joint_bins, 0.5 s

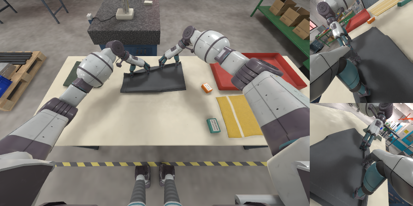R joints 87 27 -71 56 105 -73 -78, 833 -115 31, -1 1 -100, -11 99 1, 100, tips 21 -3 153, 30 118 155, 6 118 154. L joints 63 31 -41 85 74 -73 -45, 752 115 26, 0 -1 -100, -26 97 -1, 100, tips 21 3 153, 30 -118 155, 6 -118 154. Torso joints 486. Base. Head 0 62. Camera 176 0 632, 47 0 -88, 0 -100 0

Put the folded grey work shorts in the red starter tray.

129 123 129 118 129 124 122 215 128 128 128 128 128 128 128 128 128 129 127 128 124 128 128 128 215 128 128 128 128 128 128 128 128 128 128 128 128 128 128 128
